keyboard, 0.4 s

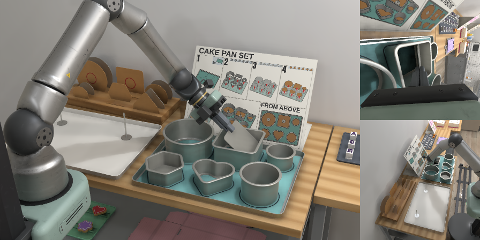R 129 790 1336, 68 67 -30, 61 -75 -27, 1. Base. Camera 1736, -2 49 87, 100 3 0

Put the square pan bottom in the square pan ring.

> f16 x1
